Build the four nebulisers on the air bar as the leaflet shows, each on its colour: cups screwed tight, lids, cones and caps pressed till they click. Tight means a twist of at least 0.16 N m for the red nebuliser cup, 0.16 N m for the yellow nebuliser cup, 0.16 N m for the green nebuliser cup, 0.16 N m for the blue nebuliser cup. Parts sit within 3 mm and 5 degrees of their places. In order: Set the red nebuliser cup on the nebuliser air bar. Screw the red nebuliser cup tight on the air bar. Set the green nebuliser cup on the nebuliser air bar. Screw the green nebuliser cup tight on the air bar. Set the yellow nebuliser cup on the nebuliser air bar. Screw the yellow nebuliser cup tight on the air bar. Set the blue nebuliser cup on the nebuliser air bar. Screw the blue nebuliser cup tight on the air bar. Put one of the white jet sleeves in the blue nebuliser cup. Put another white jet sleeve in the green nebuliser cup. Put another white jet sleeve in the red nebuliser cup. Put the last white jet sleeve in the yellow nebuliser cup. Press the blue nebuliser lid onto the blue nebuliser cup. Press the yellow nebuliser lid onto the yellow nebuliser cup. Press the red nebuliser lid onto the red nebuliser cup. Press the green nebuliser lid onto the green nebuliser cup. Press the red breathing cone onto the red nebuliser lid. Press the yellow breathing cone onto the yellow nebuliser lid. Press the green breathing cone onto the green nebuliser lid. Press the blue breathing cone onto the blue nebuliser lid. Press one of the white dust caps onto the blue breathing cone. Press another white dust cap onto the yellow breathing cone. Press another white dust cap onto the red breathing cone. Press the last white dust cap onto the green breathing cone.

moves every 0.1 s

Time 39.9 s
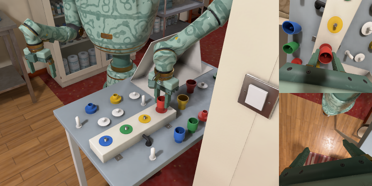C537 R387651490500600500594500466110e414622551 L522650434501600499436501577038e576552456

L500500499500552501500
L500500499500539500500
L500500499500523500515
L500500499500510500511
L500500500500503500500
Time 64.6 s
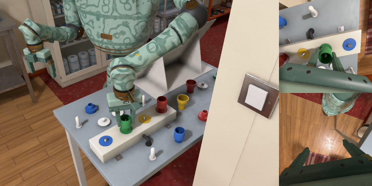C537 R387651490500600500594500466110e414622551 L487650407501600499401501485039e544565443

L501500499500554500500
L501500499500555500500
L501500499500554500500
L501500499500555500500
L501500499500552499500e500501501
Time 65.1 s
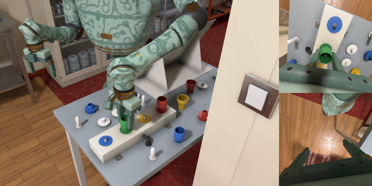C537 R387651490500600500594500466110e414622551 L487650407501600499437501577039e544567444

L501500500500538499500
L501500500500523500514
L501500500500511500511
hold
L499499500
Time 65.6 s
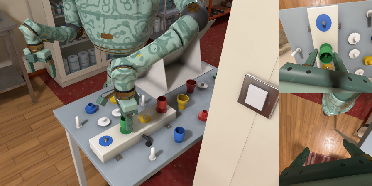C537 R387651490500600500594500466110e414622551 L488650407501600499463501593050e545567444

L499499500500497500500
L499499500500485500500
L500499501500471500500
L500499501499459500500
L500500500499450500500
